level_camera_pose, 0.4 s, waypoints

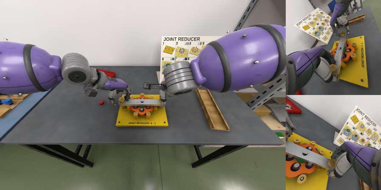R 95 337 303, 0 100 0, 18 0 98, 40, tips 15 19 124, 23 74 126, 7 74 125, -10 40 66. L -102 338 301, -1 100 -1, -78 -1 -62, 40, tips 15 -19 124, 24 -74 125, 7 -74 125, -10 -41 66. Base. Head 0 45. Camera 417, 0 71 71, 100 0 0
R524584326500600500518500598040t500500500i500500500m500500500r500500500 L474584325499600499422499438040t500500500i500500500m500500500r500500500 B500500500 E500500

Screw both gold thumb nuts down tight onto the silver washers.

R524584326500600500455500590040i500501500 L475584325499600499475499403040t500501500i500499500r500500499 E501500
